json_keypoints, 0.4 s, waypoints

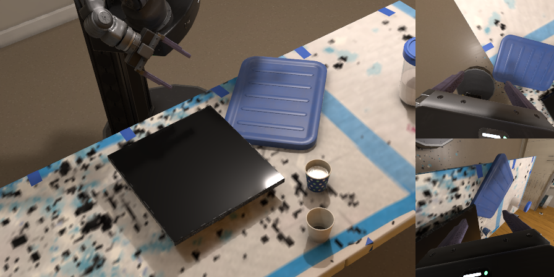R 242 -434 215, 73 14 -67, 43 67 61, 95. L 461 -33 285, 0 0 -100, 0 -100 0, 110. Camera 725 -1697 1298, -22 66 -71, 97 23 -8
{"right": {"points": [154.4, -450.8, 295.6, 217.2, -472.2, 180.2, 266.2, -394.9, 250.0]}, "left": {"points": [460.9, -32.8, 405.3, 460.9, -97.8, 285.3, 460.8, 32.2, 285.4]}}

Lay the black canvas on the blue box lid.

{"right": {"points": [121.1, -468.8, 228.7, 208.5, -483.7, 133.9, 246.6, -439.4, 213.9]}, "left": {"points": [460.8, -33.0, 405.3, 460.9, -97.9, 285.3, 460.8, 32.1, 285.3]}}
